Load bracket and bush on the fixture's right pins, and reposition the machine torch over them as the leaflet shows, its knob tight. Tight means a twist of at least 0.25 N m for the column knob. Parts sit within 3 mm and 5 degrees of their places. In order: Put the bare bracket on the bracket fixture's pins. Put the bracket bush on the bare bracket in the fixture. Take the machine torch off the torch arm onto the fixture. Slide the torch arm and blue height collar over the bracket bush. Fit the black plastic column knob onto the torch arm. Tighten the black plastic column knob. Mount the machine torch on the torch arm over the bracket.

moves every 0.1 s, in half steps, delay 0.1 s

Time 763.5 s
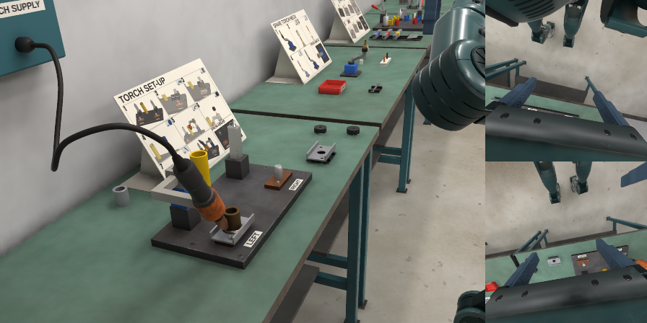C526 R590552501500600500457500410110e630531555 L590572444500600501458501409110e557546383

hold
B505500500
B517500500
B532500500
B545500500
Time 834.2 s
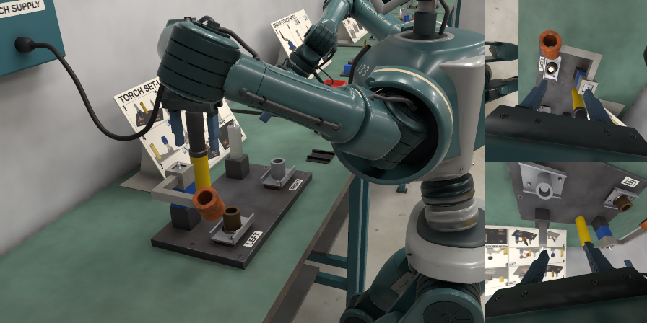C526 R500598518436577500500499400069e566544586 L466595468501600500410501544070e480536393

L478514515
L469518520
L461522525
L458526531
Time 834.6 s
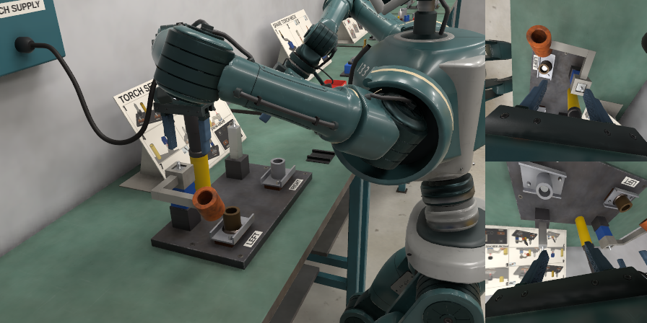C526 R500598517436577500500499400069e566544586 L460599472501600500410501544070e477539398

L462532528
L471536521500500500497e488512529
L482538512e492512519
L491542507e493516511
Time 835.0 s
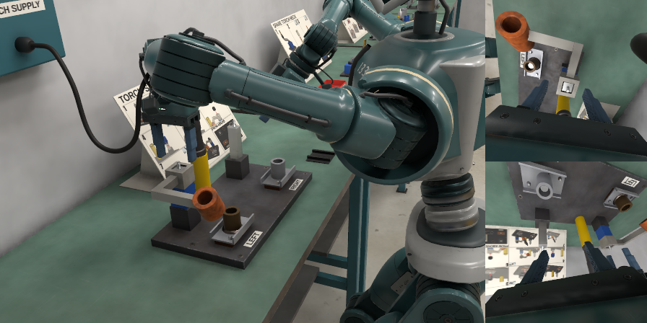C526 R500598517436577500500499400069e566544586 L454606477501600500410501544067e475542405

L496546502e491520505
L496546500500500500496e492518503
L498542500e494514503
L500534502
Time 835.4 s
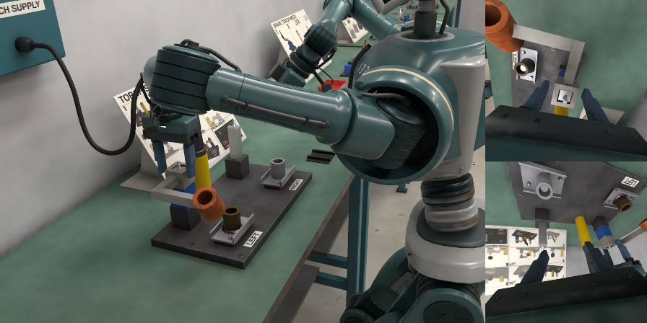C526 R500598517436577500500499400069e566544586 L453616477501600500410501544063e473546406

L500524502
L498516502
hold
hold
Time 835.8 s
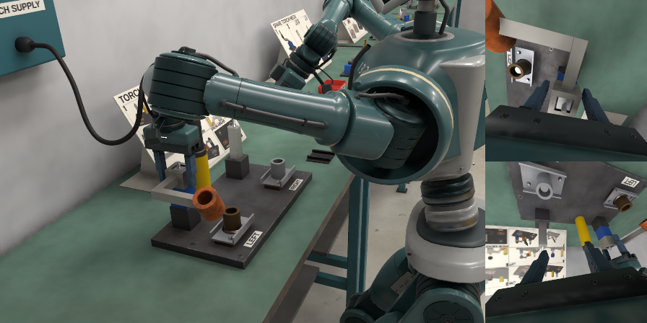C526 R500598517436577500500499400069e566544586 L453620477501600500410501544063e472547406

hold
hold
hold
L500500498
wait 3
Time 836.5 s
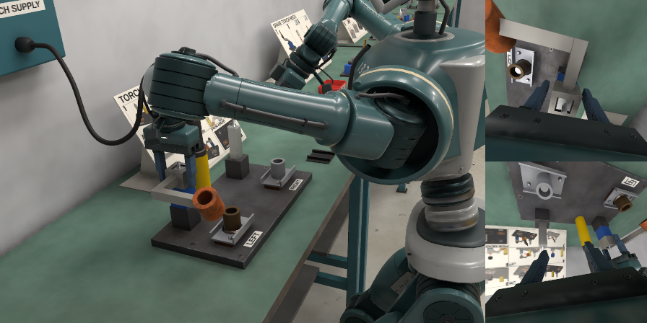C526 R500598517436577500500499400069e566544586 L453620477501600500410501544063e472547406

L500500500500500500460
L500500500500500500460
L500500500500500500460
L500500500500500500460
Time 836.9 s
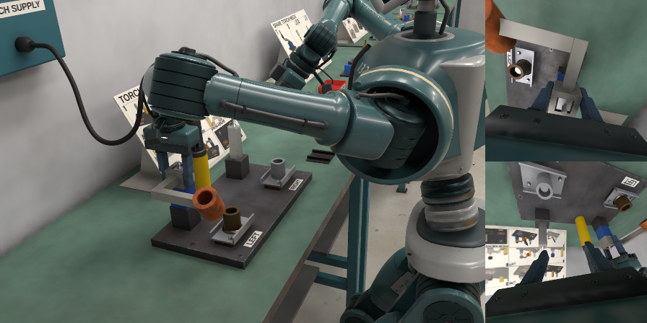C526 R500598517436577500500499400069e566544586 L453620477501600500410501544045e472547406

L500500500500500500490
L500500500500500500490
L500500500500500500490
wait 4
L500498500
L500494500
L500490500
L500482500
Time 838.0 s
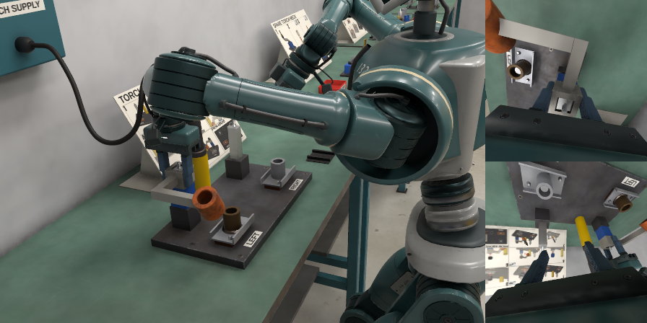C526 R500598518436577500500499400069e566544586 L453620477500600500410500544045e473547406

L500476500
L500476500
L500476500
L500478498
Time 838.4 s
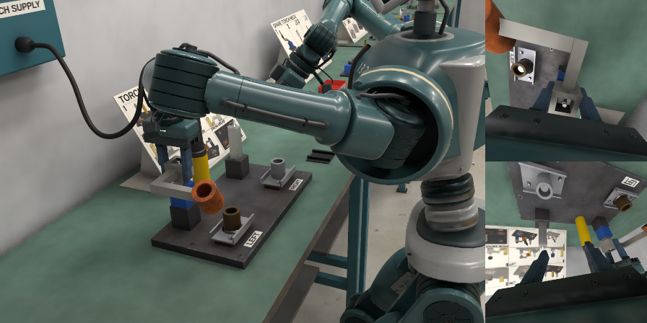C526 R500598518436577500500499400069e566544586 L453615477500600500410500544045e473546405

L500484498
L502490500
hold
L500496500498500498500
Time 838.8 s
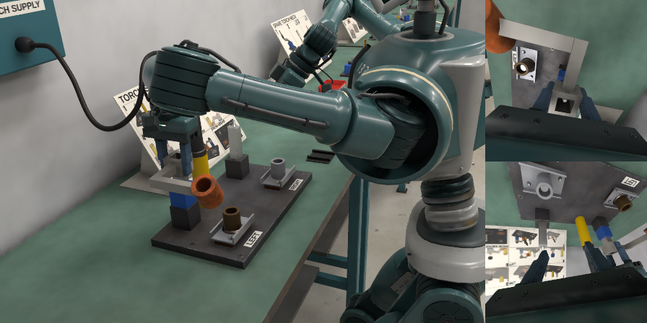C526 R500598518436577500500499400069e566544586 L453613477500600500410500544045e473545405

hold
hold
L502494500
L502488500498500500500
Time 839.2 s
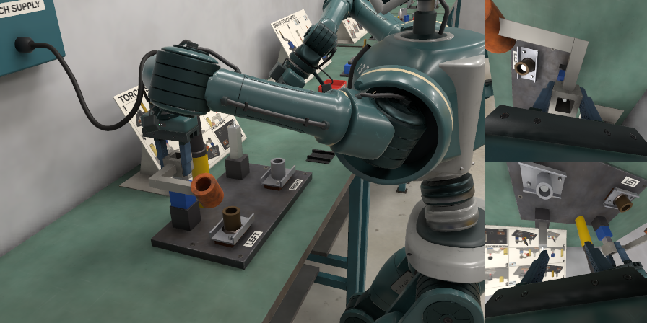C526 R500598518436577500500499400069e566544586 L453613477501600500410501544045e473545405

L502478500
L500470500
L500464498e508480499
L502462496e510478497
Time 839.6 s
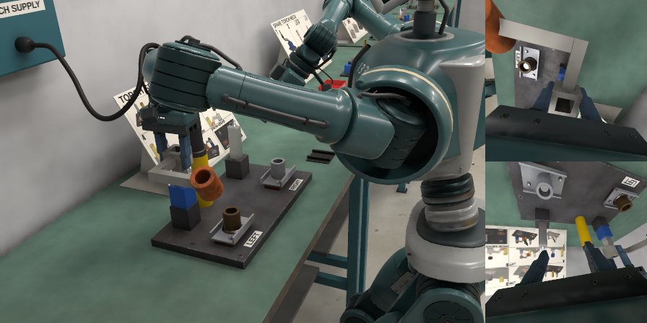C526 R500598518436577500500499400069e566544586 L453607477501600500410501544045e474542405

L507464491
L512468483
L522478470
L531486461
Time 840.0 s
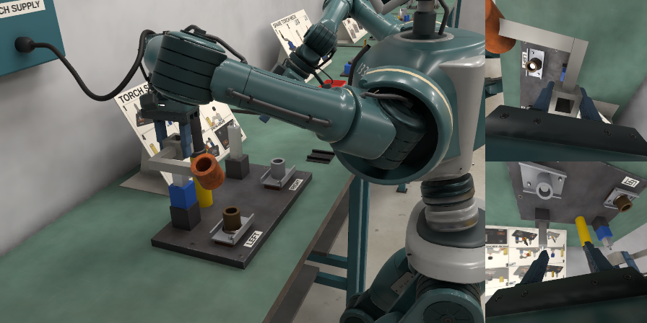C526 R500598518436577499500499400069e566544586 L455601474501600500410501544045e476540403

L538492454
L540494448e519496446
L533496444e521498444
L521498442e519506446
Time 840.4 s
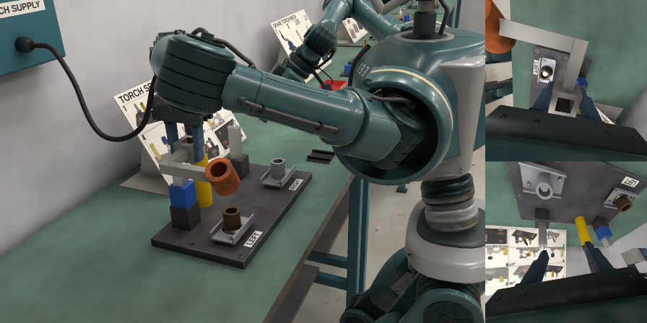C526 R500598517436577499500499400069e566544586 L463600464501600501410500544045e479539391

L505500442e519512446
L491502440e518516450
L479498439e518520452
L473496436e520522452
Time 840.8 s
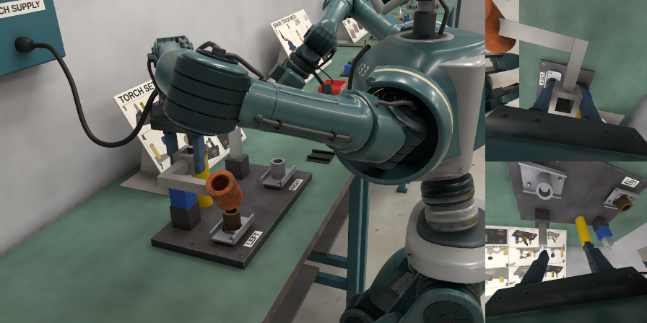C526 R500599518436577499500499400069e566544586 L463600451501600500411501545045e483542380

L470496434e522522452
L468496434e524522453
L475498443e521520462
L482500451e515516474
